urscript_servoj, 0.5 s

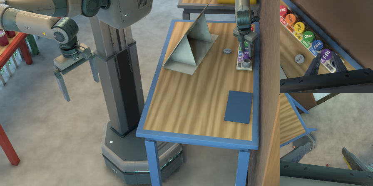R joints 6 110 0 116 111 -87 24, 410 -532 459, 0 0 -100, 0 -100 0, 128. L joints 65 67 -101 109 -123 72 -42, 468 483 64, 2 24 -97, 100 -8 0, 44. Torso joints 880. Base. Camera 1394 -998 1356, -59 44 -67, 67 73 -11
servoj([0.1038, 1.9243, 0.0012, 2.0200, 1.9357, -1.5148, 0.4205]) # right
rq_move(0) # right
servoj([1.1357, 1.1674, -1.7653, 1.9019, -2.1433, 1.2521, -0.7268]) # left
rq_move(167) # left
set_torso([0.880])
set_base([0.000, 0.000, 0.0000])

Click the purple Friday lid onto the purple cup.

servoj([0.0982, 1.9259, 0.0053, 2.0198, 1.9364, -1.5131, 0.4215]) # right
servoj([1.1154, 1.1521, -1.7716, 1.8779, -2.1580, 1.2292, -0.7210]) # left
rq_move(186) # left
set_base([0.000, 0.000, -0.0004])
